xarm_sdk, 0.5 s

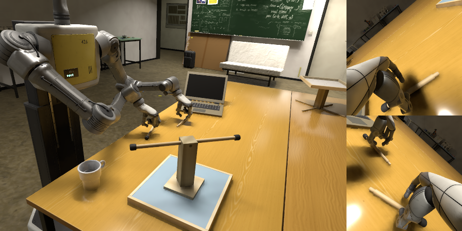R 326 287 36, 0 0 -100, 94 35 0, 15, tips 16 29 122, 18 73 123, 7 47 80, -11 43 71. L 415 529 35, 0 0 -100, -100 -6 0, 15, tips 16 -29 122, 18 -73 123, 7 -47 80, -11 -44 71. Base. Camera 997 -680 612, -44 81 -39, 87 50 5
right.set_servo_cartesian([326.2, 287.3, 35.9, -179.9, -0.1, 110.5])
right.set_gripper_position(122)
right.move_thumb(16.1, 28.6, 121.9)
right.move_index(17.9, 72.8, 123.1)
right.move_middle(6.9, 46.6, 79.7)
right.move_ring(-10.8, 43.3, 71.2)
left.set_servo_cartesian([415.1, 529.1, 35.3, -180.0, -0.2, -86.8])
left.set_gripper_position(123)
left.move_thumb(16.1, -28.7, 122.1)
left.move_index(17.8, -72.7, 123.5)
left.move_middle(6.9, -47.2, 80.0)
left.move_ring(-10.6, -43.7, 71.5)
base.move(0.0, 0.0, 0.0)

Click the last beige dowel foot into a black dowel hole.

right.set_servo_cartesian([326.4, 286.9, 5.7, -179.7, -0.2, 110.6])
right.set_gripper_position(86)
right.move_thumb(16.3, 32.1, 121.8)
right.move_index(17.9, 70.2, 122.6)
right.move_middle(6.9, 46.6, 79.8)
right.move_ring(-10.8, 43.1, 70.5)
left.set_servo_cartesian([415.0, 529.0, 5.7, -180.0, -0.1, -86.8])
left.set_gripper_position(87)
left.move_thumb(16.1, -32.3, 121.6)
left.move_index(17.8, -69.2, 123.0)
left.move_middle(6.9, -47.3, 79.3)
left.move_ring(-10.5, -43.7, 70.5)
